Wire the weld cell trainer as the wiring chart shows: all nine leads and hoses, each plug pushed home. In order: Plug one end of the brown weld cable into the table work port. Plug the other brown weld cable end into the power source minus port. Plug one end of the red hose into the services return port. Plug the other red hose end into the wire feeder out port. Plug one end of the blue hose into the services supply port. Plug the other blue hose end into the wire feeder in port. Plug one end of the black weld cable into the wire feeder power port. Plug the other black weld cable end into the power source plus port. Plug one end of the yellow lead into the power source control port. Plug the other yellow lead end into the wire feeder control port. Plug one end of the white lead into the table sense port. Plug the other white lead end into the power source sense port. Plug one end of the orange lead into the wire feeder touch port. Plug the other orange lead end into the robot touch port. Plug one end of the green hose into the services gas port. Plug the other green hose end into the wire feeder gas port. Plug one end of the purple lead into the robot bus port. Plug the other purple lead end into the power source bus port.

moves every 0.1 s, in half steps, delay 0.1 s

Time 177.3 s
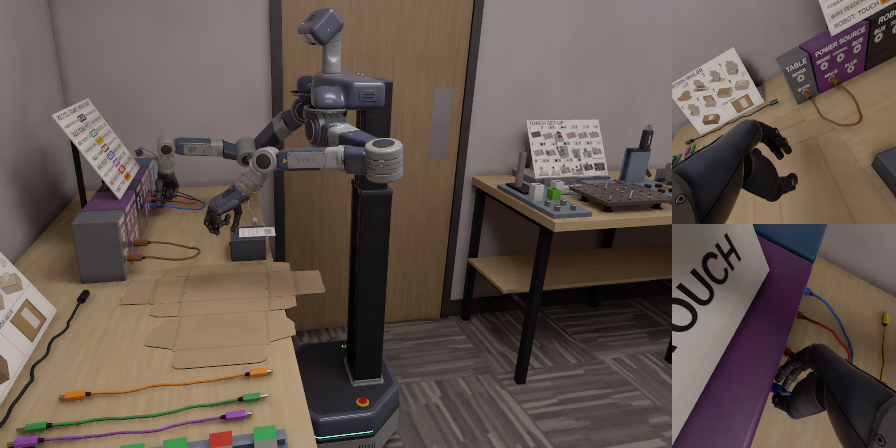C521 R331656706486589457492543590012t515532625i524560625m507557626r490540566l479539560e414608729 L426627568494598520596500528028t515475624i524432625m506431625r490460566l479461560e531572547

Rt503526490i498488496m499491494
Rm499490495r500500497l501501497
Rr500500497
Rr500500497l501501498
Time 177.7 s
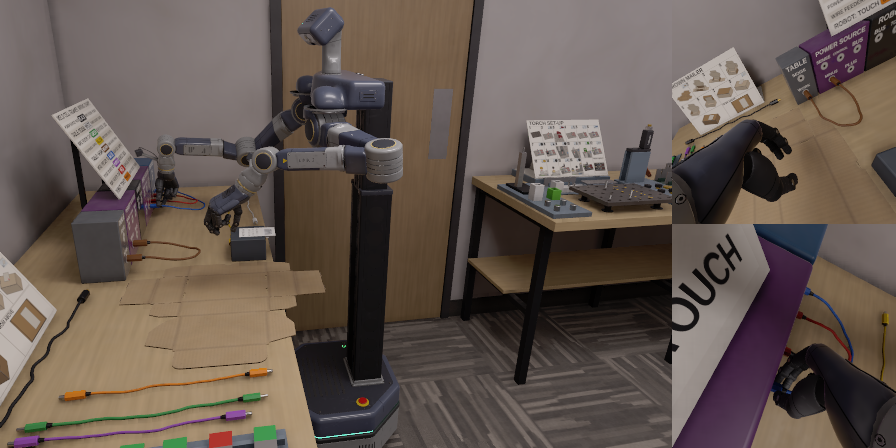C521 R331656706486589457492543590007t514535624i524558625m506558625r490540563l479540556e414608729 L426627568494598520596500528028t515475624i524432625m506431625r490460566l479461560e531572547

R499498502r500500497l500500498
R492496499
R487496496r500501497l500500498
R483496494
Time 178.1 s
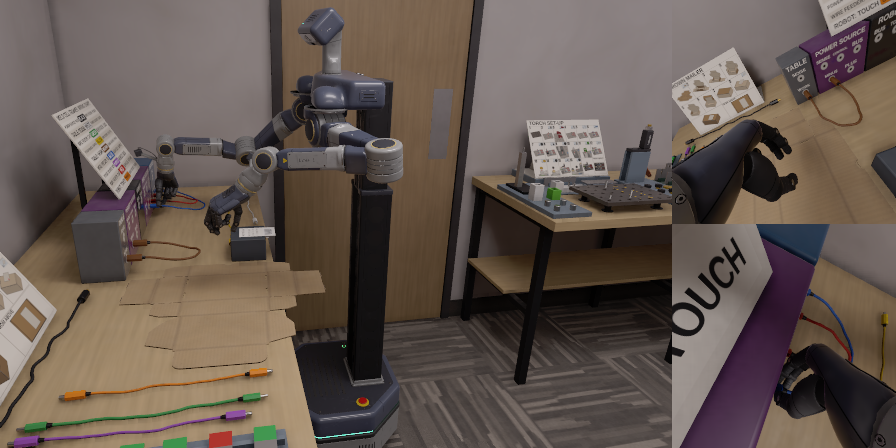C521 R330656706486589457493542590007t513536624i523558625m506558625r490540560l479540554e414608728 L426627568494598520596500528028t515475624i524432625m506431625r490460566l479461560e531572547

R482494492r500501498l500501498
R482492492
R482494492
R481498494r500501499l500501499
